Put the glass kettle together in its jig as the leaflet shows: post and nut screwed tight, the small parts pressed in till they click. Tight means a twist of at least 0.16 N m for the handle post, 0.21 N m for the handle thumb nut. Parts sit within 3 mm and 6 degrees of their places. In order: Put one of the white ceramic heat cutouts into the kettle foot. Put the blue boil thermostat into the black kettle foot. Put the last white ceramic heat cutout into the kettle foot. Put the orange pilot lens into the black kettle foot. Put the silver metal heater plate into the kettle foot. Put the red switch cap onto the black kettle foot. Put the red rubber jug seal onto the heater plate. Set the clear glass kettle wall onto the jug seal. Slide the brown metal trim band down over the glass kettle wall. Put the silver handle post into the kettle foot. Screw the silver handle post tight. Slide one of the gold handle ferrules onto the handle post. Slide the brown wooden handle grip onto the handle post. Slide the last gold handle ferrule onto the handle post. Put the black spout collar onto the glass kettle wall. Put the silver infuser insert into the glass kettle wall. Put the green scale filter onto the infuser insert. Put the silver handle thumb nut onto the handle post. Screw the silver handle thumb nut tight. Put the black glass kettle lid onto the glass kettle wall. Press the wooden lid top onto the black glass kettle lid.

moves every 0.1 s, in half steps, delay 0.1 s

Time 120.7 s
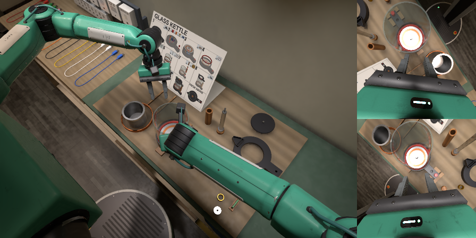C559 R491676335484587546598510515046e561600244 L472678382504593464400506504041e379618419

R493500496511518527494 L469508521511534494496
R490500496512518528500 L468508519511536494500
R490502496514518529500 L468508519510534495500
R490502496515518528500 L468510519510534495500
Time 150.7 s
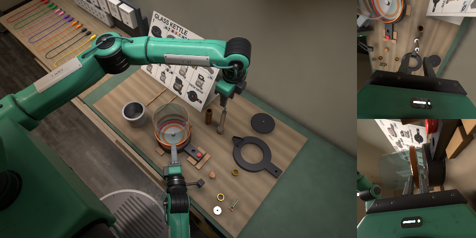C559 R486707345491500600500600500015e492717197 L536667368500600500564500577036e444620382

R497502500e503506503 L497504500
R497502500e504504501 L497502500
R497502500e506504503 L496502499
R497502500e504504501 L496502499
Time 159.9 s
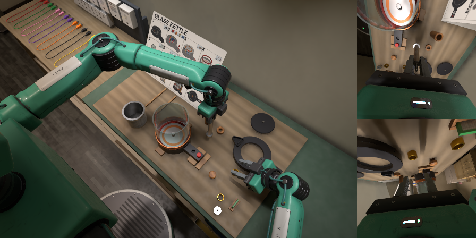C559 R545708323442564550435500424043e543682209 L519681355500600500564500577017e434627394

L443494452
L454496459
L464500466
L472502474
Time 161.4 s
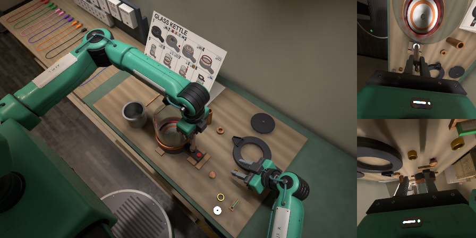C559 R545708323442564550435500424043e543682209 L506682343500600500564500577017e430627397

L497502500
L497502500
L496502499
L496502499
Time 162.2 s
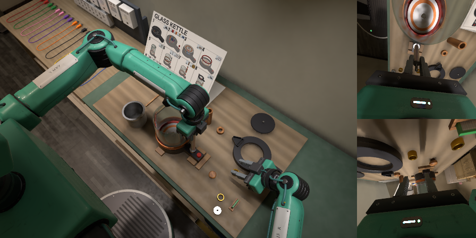C559 R545708323442564550435500424043e543682209 L505684342500600500564500577017e430629397

L497502500
L496502499
L496502499
L496502499
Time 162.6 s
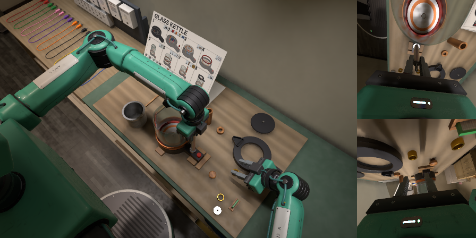C559 R545708323442564550435500424043e543682209 L505684342500600500564500577017e430629397

L497504500
L497498500500500500500
hold
hold
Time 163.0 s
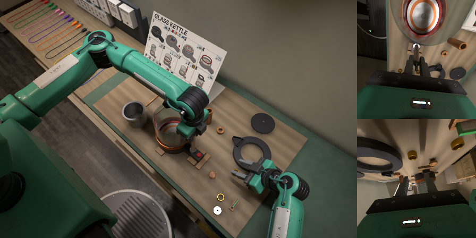C559 R545708323442564550435500424043e543683209 L506685343500600500564500577017e430629397

hold
hold
hold
L497496500499500501500
hold
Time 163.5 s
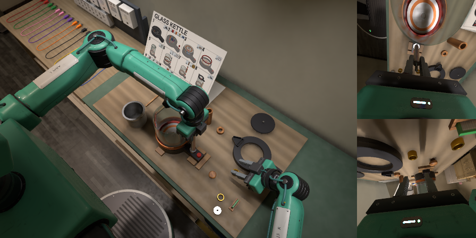C559 R545708323442564550435500424043e543682209 L506684343500600500564500577017e430629397

L497498500
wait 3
L496500499
hold
L496502499
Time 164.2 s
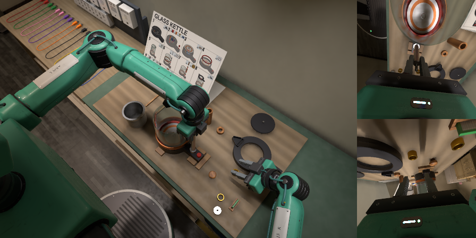C559 R545708323442564550435500424043e543682209 L506685343500600500564500577017e430629397

L497502500
L499502499
hold
L497500497
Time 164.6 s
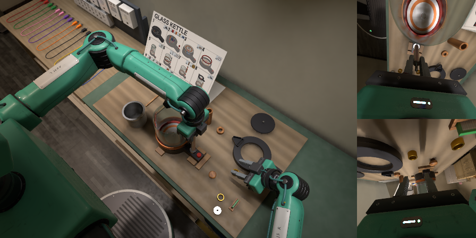C559 R545708323442564550435500424043e543682209 L506686343500600500564500577017e430629397

L496500499
L496502499
L497502500
L497502500
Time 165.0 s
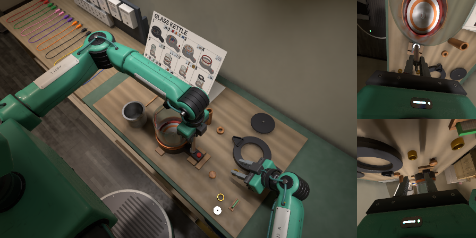C559 R545708323442564550435500424043e543682209 L506686343500600500564500577017e430630397

L497502500
hold
L497502500
L497504500
L497506500
L497498500
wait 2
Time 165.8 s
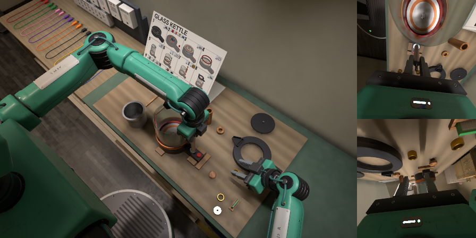C559 R545708323442564550435500424043e543683209 L506687343500600500564500577017e430630397

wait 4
L497500500
L497500500500508500500
L497502500500524500500
L497502500499542501500
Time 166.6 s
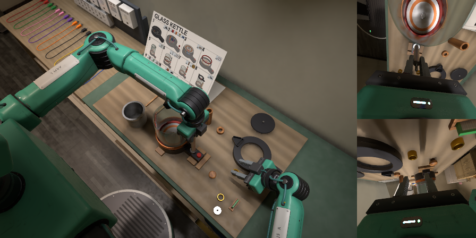C559 R545708323442564550435500424043e543682209 L506687343500600500568500574017e430630397

L497502500499558501500
L496502499500570500500
L496500499499576501500
L497502500499580501500
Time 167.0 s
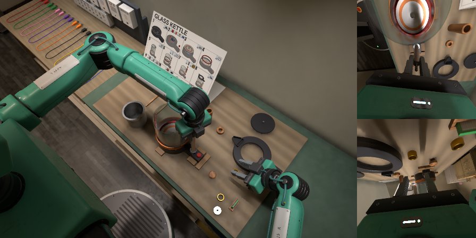C559 R545708323442564550435500424043e543683209 L506687343500600500593500538017e430631397

L496502499499582501500
L496500499499582501500
L496500499499582501500
L494502500499582501500
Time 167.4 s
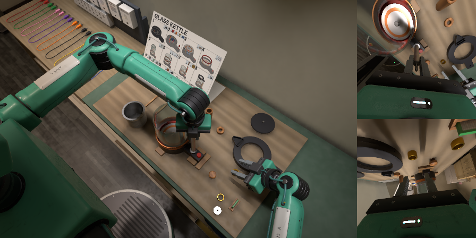C559 R545708323442564550435500424043e543683209 L506687343500600500598500479017e430631397

L494502500499582501500
L494500500499582501500
L494500500499582501500
L494502500499580501500
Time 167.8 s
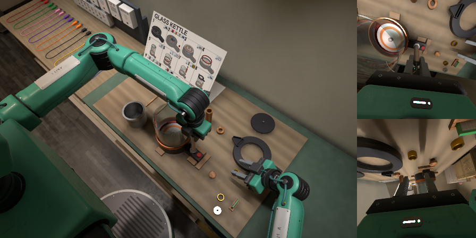C559 R545708323442564550435500424043e543683209 L506687343500600500569500427017e430632397

L494502500499582501500
L494500500500578500500
L494500500501572501500
L494502500501564501500
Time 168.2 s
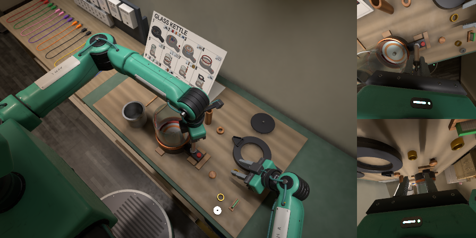C559 R545708323442564550435500424043e543683209 L506687343500600500518500402017e430632397

L493502502500552500500
L493502502500534500500
L493502502501516501500
hold
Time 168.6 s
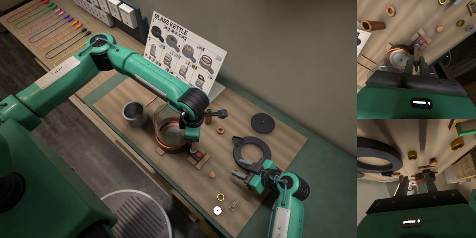C559 R545708323442564550435500424043e543682209 L506687343500600500485500401017e430632398

hold
hold
L496502502
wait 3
L494500500501500501506
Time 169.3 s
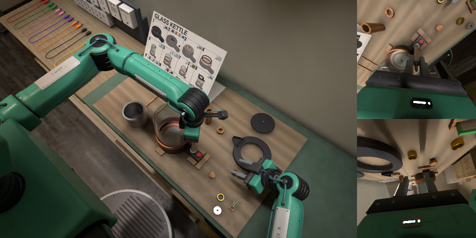C559 R545708323442564550435500424043e543683209 L506687343500600500484500401017e430632397

hold
hold
L496502502500498500500
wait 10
L496502502503500500500
hold
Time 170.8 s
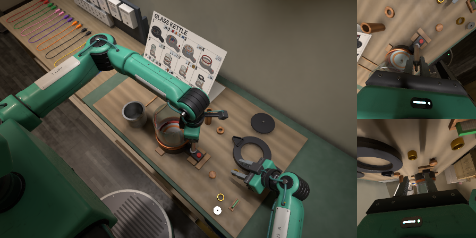C559 R545708323442564550435500424043e543683209 L506687343500600500484500401017e430632397

hold
L497498500500500500515
L497498500500500500511
hold
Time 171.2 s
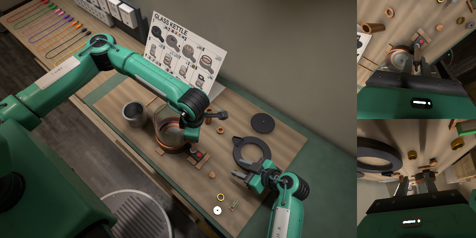C559 R545708323442564550435500424043e543683209 L506687343500600500484500401032e430632397

hold
hold
hold
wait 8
L497498500500486500500
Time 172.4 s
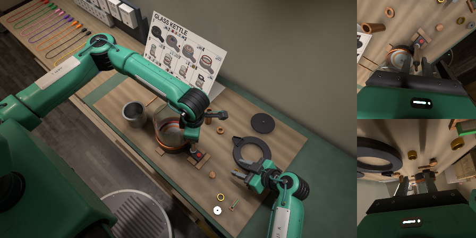C559 R545708323442564550435500424043e543682209 L506687343500600501484501401028e431632397

L497498500500462500500
L497498500499444499500
L496498499499438499500
L496498499500436500500
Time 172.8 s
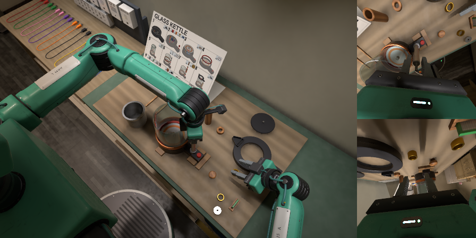C559 R545708323442564550435500424043e543682209 L506687343500600500519500402028e430632397

L497498500500436500500
L499498499501438499500
L497498500501438499500
L497498500500438500500
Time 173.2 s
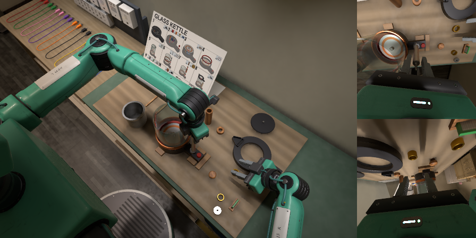C559 R545708323442564550435500424043e543682209 L506687342500600501562500421028e431632397

L497500500500438500500
L496500499500438500500
L496498499499438499500
L497498500499438499500
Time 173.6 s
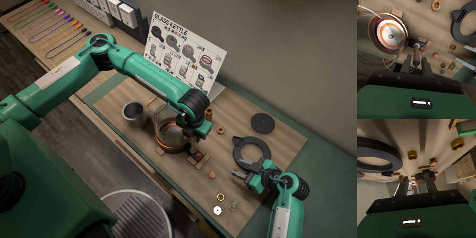C559 R545708323442564550435500424043e543683209 L506687342500600500590500457028e431632397

L497498500500436500500
L497498500500436500500
L499498499501438499500
L497498500501438499500
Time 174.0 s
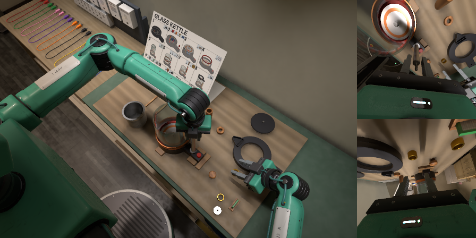C559 R545708323442564550435500424043e543683209 L506687342500600500600500503028e431631397

L497498500500438500500
L497498500500438500500
L497498500500438500500
L497498500500438497500
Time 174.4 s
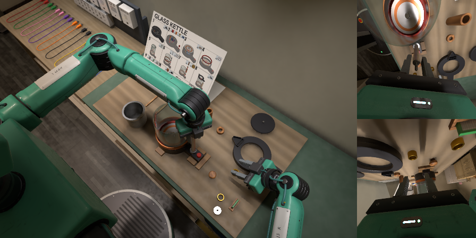C559 R545708323442564550435500424043e543682209 L506687342500600501588500547028e431631397

L496498499500438497500
L496498499500438500500
L497498500500438500500
L497498500500438500500
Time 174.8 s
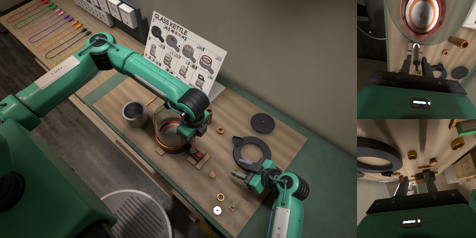C559 R545708323442564550435500424043e543682209 L506687342500600500558500582028e431631397

L497498500500438500500
L497498500500438500500
L497498500500452500500
L497498500500476500500
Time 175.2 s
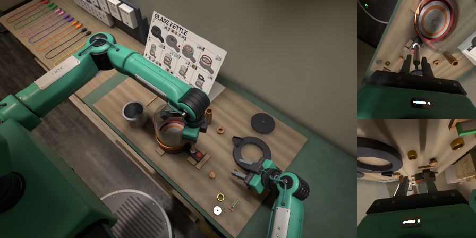C559 R545708323442564550435500424043e543683209 L506687342500600500519500598028e431631397

hold
hold
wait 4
L496498499501500499496
hold
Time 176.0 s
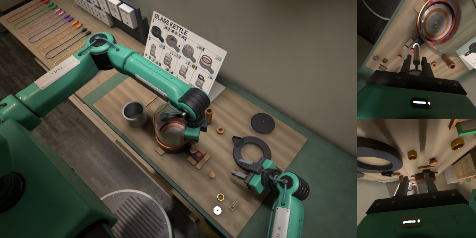C559 R545708323442564550435500424043e543683209 L506687342500600500516500599028e431631397

L497498500500500500496
hold
L497500500499500499496
hold
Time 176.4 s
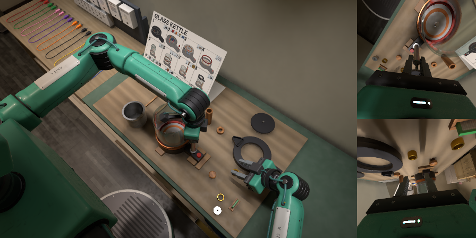C559 R545708323442564550435500424043e543682209 L506687343500600501516499599018e431631397

L497498500500500500496
hold
hold
hold
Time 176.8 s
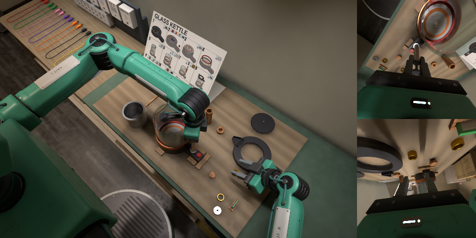C559 R545708323442564550435500424043e543683209 L506687343500600500516500599017e431631397

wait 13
L497498500500506500500
L497498500500518500500
L496498499500528500500
L497498500500532500500
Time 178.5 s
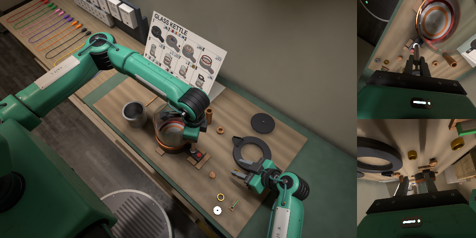C559 R545708323442564550435500424043e543683209 L506687342500600500527500596017e431631397

L497498500500532500500
L497498500500532500500
L497498500500532500500
L497498500500532500500
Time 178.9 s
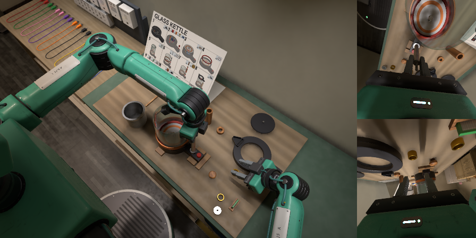C559 R545708323442564550435500424043e543683209 L506687342500600500550500587017e431631397

L497498500500530500500
L497498500500530500500
L497498500500532500500
L497498500500532500500
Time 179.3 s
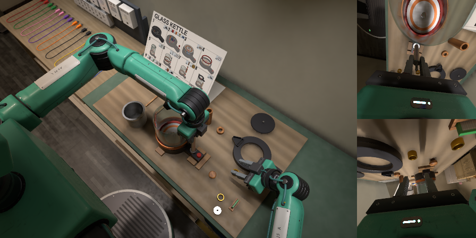C559 R545708323442564550435500424043e543683209 L506687342500600500568500573017e431631397

L497498500500530500500
L497498500500530500500
L497498500500532500500
L497498500500532500500
